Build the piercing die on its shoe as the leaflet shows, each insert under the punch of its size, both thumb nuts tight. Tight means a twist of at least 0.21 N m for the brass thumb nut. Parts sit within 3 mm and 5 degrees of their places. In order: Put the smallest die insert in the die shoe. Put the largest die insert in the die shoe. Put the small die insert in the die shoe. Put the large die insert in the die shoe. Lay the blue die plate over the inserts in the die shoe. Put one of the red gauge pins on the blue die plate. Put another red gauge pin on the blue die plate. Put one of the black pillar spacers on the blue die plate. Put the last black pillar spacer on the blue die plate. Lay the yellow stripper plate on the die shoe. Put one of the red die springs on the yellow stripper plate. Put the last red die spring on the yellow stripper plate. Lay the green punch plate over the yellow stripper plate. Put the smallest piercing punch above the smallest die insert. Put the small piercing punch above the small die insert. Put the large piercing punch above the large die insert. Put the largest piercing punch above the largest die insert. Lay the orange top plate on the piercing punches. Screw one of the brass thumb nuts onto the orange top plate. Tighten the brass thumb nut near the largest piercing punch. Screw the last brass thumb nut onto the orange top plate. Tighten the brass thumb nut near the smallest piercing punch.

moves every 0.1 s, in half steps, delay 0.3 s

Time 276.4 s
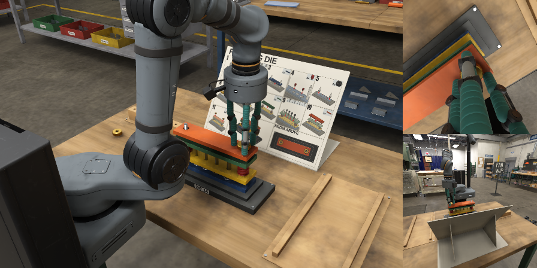C532 R526633445500600500591500458040e486537408

R500500500500388500500
R500500500500390500500
R500500500500406500500
R500500500501430498460
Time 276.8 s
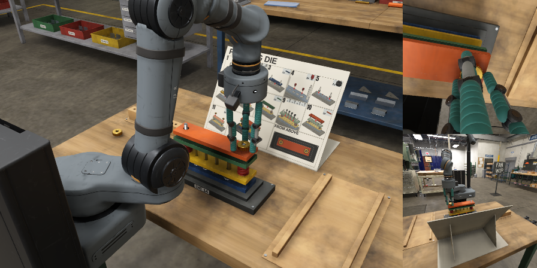C532 R526633445500600500591500540040e487538406

hold
R500500500500506500500
R500500500499554502500
R500500500499594502500
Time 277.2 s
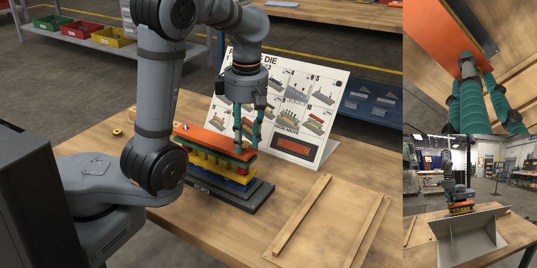C532 R526633445500600500551500586038e488538405

R500500500500612500500
R500500500500616500500e498500499
R500500500502616501500
R500500500502614501500
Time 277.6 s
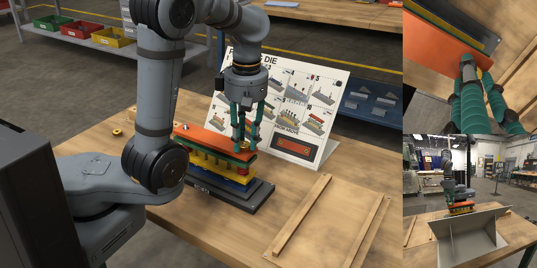C532 R526633445500600500585500553032e487538406

R500500500502614501500
R500500500502616501500
R500500500502616501500
R500500500502614501500
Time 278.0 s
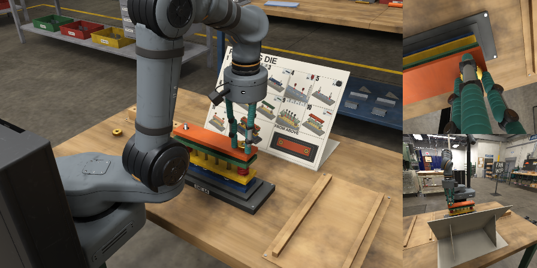C532 R526633445500600500595500470032e487538407

R500500500502614501500
R500500500502614501500
R500500500502614501500
R500500500502614501500e493500506
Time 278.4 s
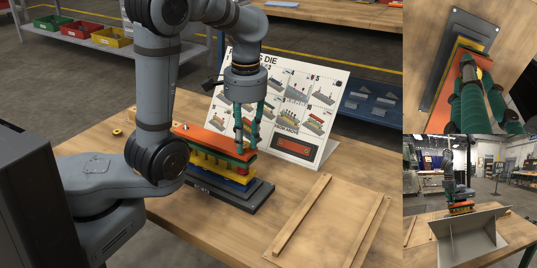C532 R526633445500600499539499408032e485537409

R500500500502614501500
R500500500502614501500
R500500500502616501500
R500500500502616501500
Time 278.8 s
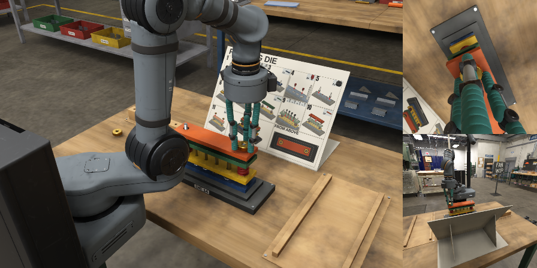C532 R526633445500600499456499410032e483537411

R500500500502614501500
R500500500500614500500e490498513
R500500500500614500500
R500500500500610500500
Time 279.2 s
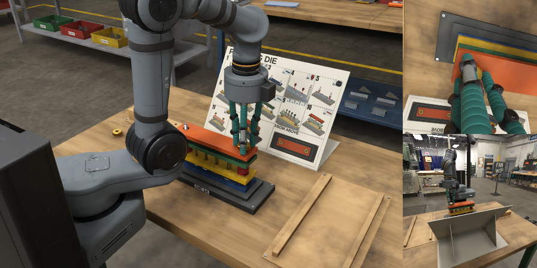C532 R526633445500600500403500476032e481537415

R500500500500594500500
R500500500500572500500
R500500500500540500500
hold
